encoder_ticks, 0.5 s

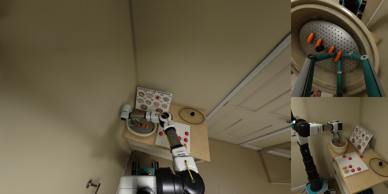R joints 76 -3 -102 76 81 -88 6, 525 109 88, -6 -21 -98, 24 94 -22, 19, tips 0 -17 199, 11 7 198, -14 8 199. Torso joints 537. Base. Camera 51 -2 1195, 61 0 -79, 0 -100 0
2915,2017,885,2910,2964,1042,2112,19,0,-17,199,11,7,198,-14,8,199,537,0,0,2048

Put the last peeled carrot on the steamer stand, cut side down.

2961,2029,908,2949,3001,1010,2125,28,0,-21,199,16,10,199,-18,10,199,537,0,0,2048
